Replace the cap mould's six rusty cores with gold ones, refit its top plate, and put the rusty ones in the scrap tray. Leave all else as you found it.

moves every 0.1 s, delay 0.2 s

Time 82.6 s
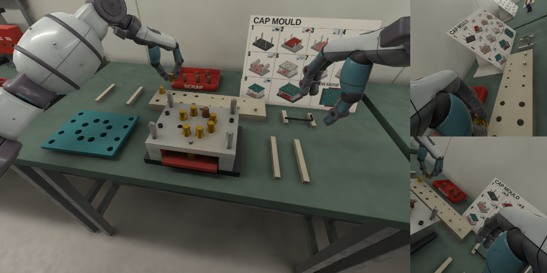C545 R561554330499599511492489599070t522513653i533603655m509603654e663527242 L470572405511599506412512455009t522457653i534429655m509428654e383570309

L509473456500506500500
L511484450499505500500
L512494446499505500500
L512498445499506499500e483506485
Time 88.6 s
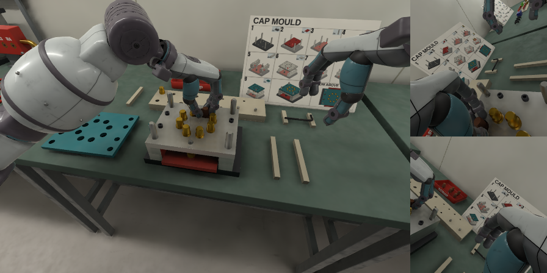C545 R561554330499599512492488599070t522513653i533603655m509603654e663527242 L500575353510599506417512445013t521462653i533428655m509430655e378577303

L500498499t501490498i499507498m499503498
L501490499t500494499i499504499m500502499
L501482500t500497500
L500472501t501495499i499504499m500502499
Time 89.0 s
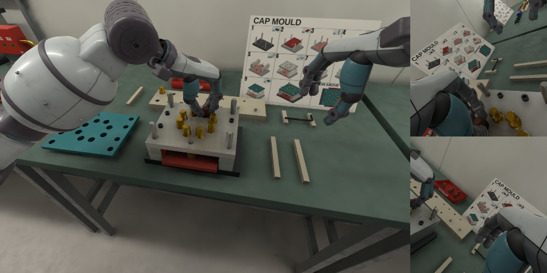C545 R561554330499599512492488599070t522513653i533603655m509603654e663527242 L500574353510599506417512445007t522458652i533430654m508432654e378577303

L499467504t501493498i499505498m500503499
L497466514t501492498
L494472527t502490497i499507498
L491484542t502489497e506486509
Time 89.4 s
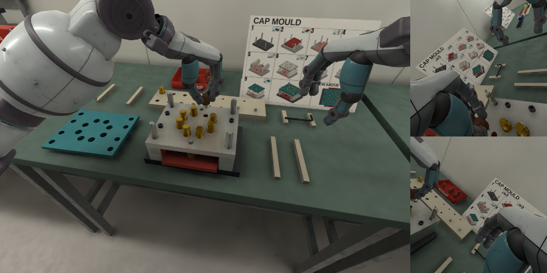C545 R561554330499599512492488599070t522513653i533603655m509603654e663527243 L500562354510599507417512445008t521459653i534429655m509432653e380572307

L489495551t502488496i498508497m499504498
L488502555
L489503554
L489506554
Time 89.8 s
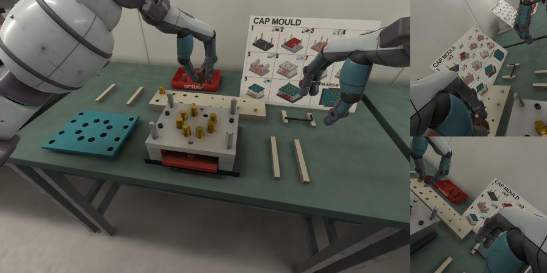C545 R561554330499599512492488599070t522513653i533603655m509603654e663527242 L496557372510599506417511445008t521459652i534429655m509432653e383566311

L489509554
L488513554
L488515554
L489517554e518495510
